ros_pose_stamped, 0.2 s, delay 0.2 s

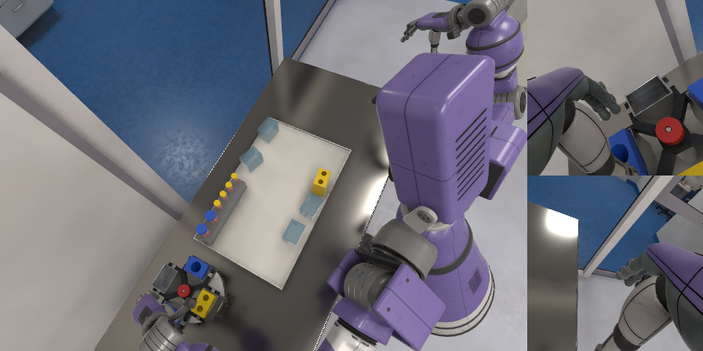R 322 -517 283, 0 0 -100, 96 -27 0, 96, tips 15 -12 123, 21 106 124, 4 106 125, -12 107 122. L 420 545 189, 0 0 -100, -98 -20 0, 67, tips 15 -4 125, 24 -86 126, 6 -86 125, -11 -42 57. Base. Camera 150 319 1030, 34 -25 -91, -76 -64 -11
right_pose: {position: {x: 0.3225, y: -0.5171, z: 0.2828}, orientation: {x: 0.795, y: 0.606, z: 0.000, w: 0.003}}
right_gripper: {position: 0.0960}
right_thumb: {thumb_x: 0.0150, thumb_y: -0.0120, thumb_z: 0.1231}
right_index: {index_x: 0.0211, index_y: 0.1057, index_z: 0.1242}
right_middle: {middle_x: 0.0040, middle_y: 0.1062, middle_z: 0.1253}
right_ring: {ring_x: -0.0125, ring_y: 0.1067, ring_z: 0.1216}
left_pose: {position: {x: 0.4199, y: 0.5447, z: 0.1889}, orientation: {x: -0.776, y: 0.631, z: 0.000, w: 0.001}}
left_gripper: {position: 0.0669}
left_thumb: {thumb_x: 0.0145, thumb_y: -0.0045, thumb_z: 0.1247}
left_index: {index_x: 0.0236, index_y: -0.0864, index_z: 0.1256}
left_middle: {middle_x: 0.0063, middle_y: -0.0864, middle_z: 0.1253}
left_ring: {ring_x: -0.0107, ring_y: -0.0423, ring_z: 0.0567}
base: {forward: 0.0000, left: 0.0000, turn_left: 0.000}

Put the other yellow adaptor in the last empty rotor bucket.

right_pose: {position: {x: 0.3228, y: -0.5171, z: 0.2827}, orientation: {x: 0.795, y: 0.606, z: 0.000, w: 0.003}}
right_thumb: {thumb_x: 0.0149, thumb_y: -0.0119, thumb_z: 0.1231}
right_middle: {middle_x: 0.0039, middle_y: 0.1062, middle_z: 0.1253}
right_ring: {ring_x: -0.0126, ring_y: 0.1067, ring_z: 0.1216}
left_pose: {position: {x: 0.4517, y: 0.4421, z: 0.1894}, orientation: {x: -0.780, y: 0.625, z: 0.001, w: 0.002}}
left_gripper: {position: 0.0731}
left_thumb: {thumb_x: 0.0146, thumb_y: -0.0023, thumb_z: 0.1246}
left_index: {index_x: 0.0236, index_y: -0.0906, index_z: 0.1256}
left_middle: {middle_x: 0.0063, middle_y: -0.0907, middle_z: 0.1253}
left_ring: {ring_x: -0.0102, ring_y: -0.0401, ring_z: 0.0655}
base: {forward: 0.0001, left: 0.0000, turn_left: 0.000}
